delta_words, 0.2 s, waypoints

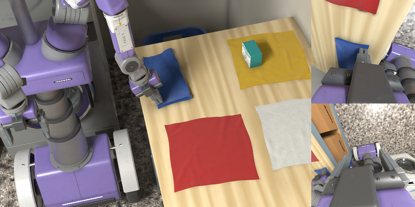R -468 1123 900, 0 100 0, -98 0 -18, 94. L -119 1322 1188, 33 94 8, -92 34 -21, 2. Camera 2232, -7 75 66, 100 10 0

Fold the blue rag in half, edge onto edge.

R right 0 L left 2 down 10 near 3 close 2
